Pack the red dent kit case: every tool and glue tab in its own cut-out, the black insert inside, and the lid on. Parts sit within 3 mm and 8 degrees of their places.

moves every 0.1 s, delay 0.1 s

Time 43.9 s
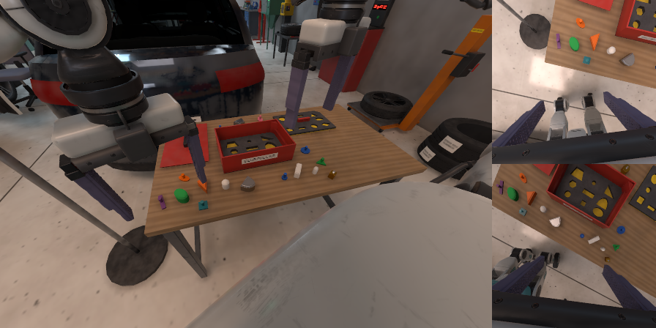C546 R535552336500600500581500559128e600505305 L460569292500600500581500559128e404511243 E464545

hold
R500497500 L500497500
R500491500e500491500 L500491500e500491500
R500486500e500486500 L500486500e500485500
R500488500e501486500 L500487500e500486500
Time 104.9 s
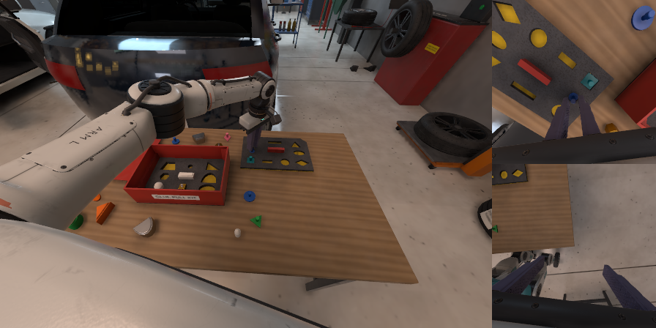C549 R607551262500600500596500470128e622503191 L503621374492599509430501429020e457543315 E517549

L495483469498483499500
L494486460498483498524
Re500500499 L493490454498484498500e465487503
L492494451498484499500e471489501
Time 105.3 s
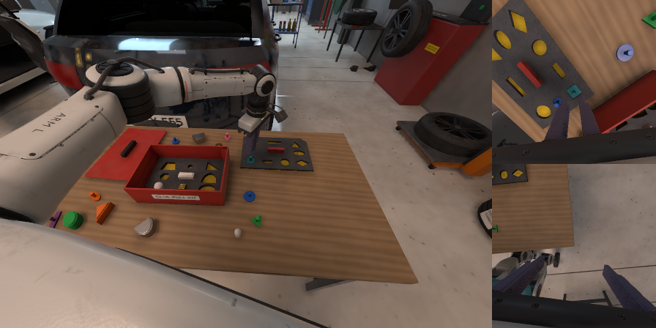C549 R607551262500600500596500470128e622503191 L501614359493600506449501414020e444536317 E517549

L493497449498485499500e472493499
L493498449498486499500e475495498
L492499450498487499500e479497498
L492501449498487499500e483498498
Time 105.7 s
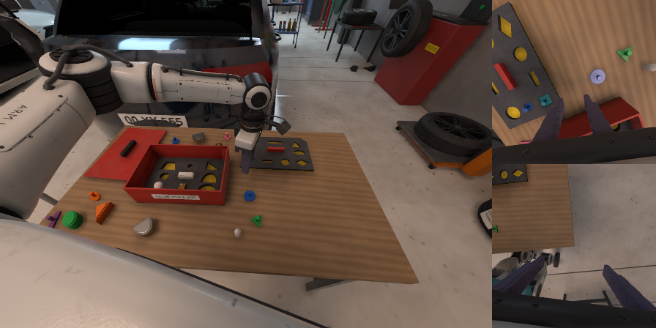C549 R607550262500600500596500470128e622503191 L498612337494600503469501405044e431531317 E517549

L493503449498487499500e486498498
L493504450499487499500
L493504451499486499500
L493505450498486499500
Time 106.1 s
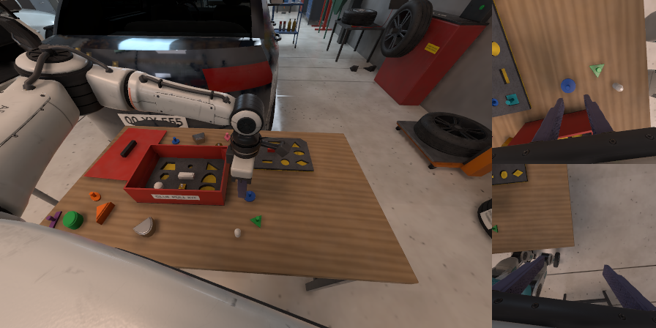C549 R607551262500600500596500470128e622503191 L494614315496600502489502401044e424531316 E517549

L494507452499485499500
L494508455499484498500
L495508462499483498500e499504501
L496507472499483498500e502502500
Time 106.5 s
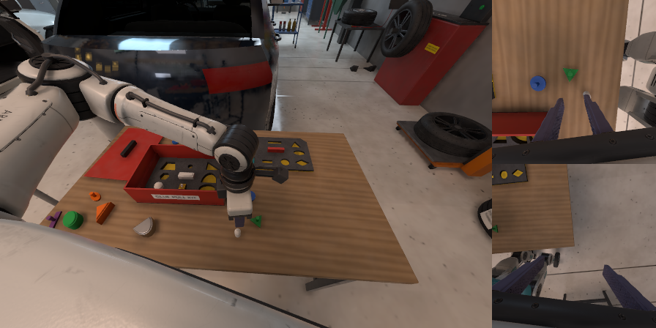C549 R607551262500600500596500470128e622503191 L491617295498600501513501401044e422534316 E517549

L498506483499487499500e503505500
L499505492499490500500e500507501
Le500501500
hold
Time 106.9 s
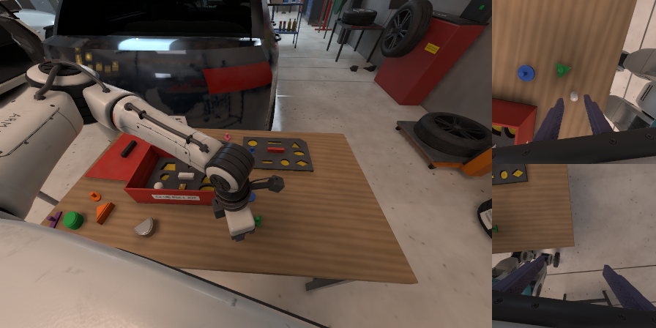C549 R607551262500600500596500470128e622504191 L491619288500600500531500405044e423536316 E517549

L500500500500500500500
hold
hold
L500509500
L500518501
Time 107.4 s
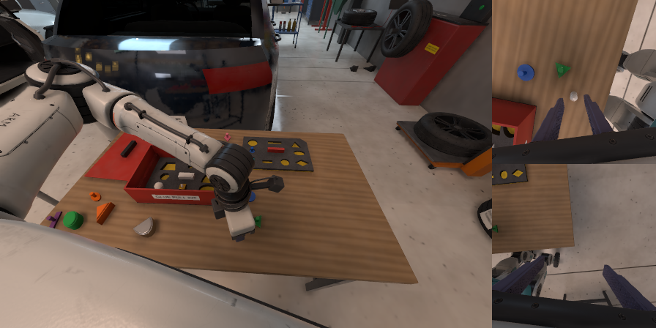C549 R607551262500600500596500470128e622503191 L491620288500600500531500405044e423535316 E517549

L500519500
L500516500
L500509500
L500503500
